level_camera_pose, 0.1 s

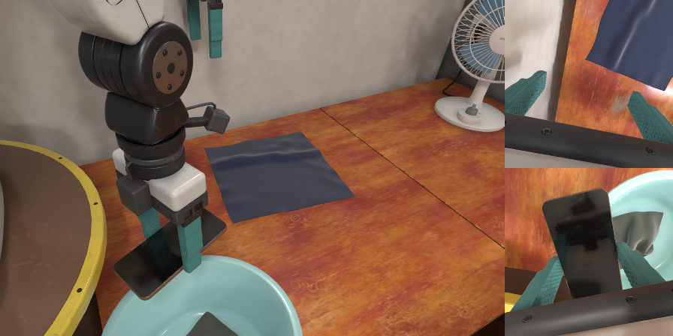R -98 382 305, 0 100 1, 77 0 -64, 72. L -95 261 763, 0 100 0, 46 0 -89, 110. Camera 547, 2 62 78, 100 -3 0
R475595326500600501577500436072 L476565441500600500546500411110

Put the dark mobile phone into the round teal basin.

R482594313500600500577500436041
